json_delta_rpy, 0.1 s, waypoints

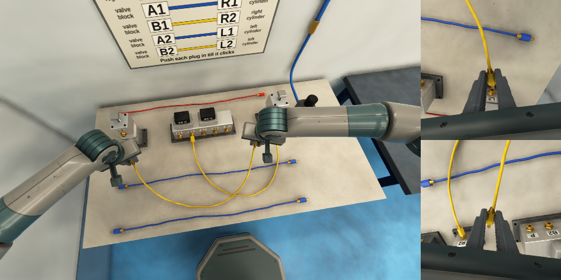R 641 -85 116, 18 -8 -98, 35 94 -1, 17. L 638 393 118, 19 7 -98, -34 94 0, 17. Base. Camera 387 121 797, 39 -4 -92, -14 -99 -1

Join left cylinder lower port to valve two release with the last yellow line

{"right": {"position": {"x": 10.2, "y": 48.7, "z": -5.5}, "rotation": {"roll": 0.2, "pitch": -0.3, "yaw": 6.1}, "grip": 0.00}, "left": {"position": {"x": 11.1, "y": 9.9, "z": -6.3}, "rotation": {"roll": 0.0, "pitch": -0.1, "yaw": -5.6}, "grip": 0.00}, "base": {"forward": 0.3, "left": -0.2, "turn_left": 0.0}}
